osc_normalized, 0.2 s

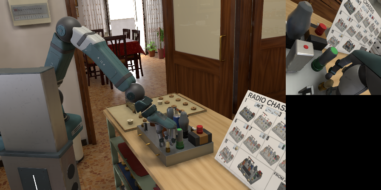R -35 -532 908, -1 0 -100, -19 -98 0, 4, tips 7 33 124, 25 59 125, 6 45 70. Base. Camera -944 -661 1422, 92 21 -32, 20 -98 -8

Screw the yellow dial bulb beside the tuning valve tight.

[0.000, 0.000, 0.000, 0.000, 0.000, 0.000, 0.79, 0.041, -0.016, 0.000, -0.035, 0.014, 0.000, 0.000, 0.000, 0.000, 0.000, 0.000, 0.000]
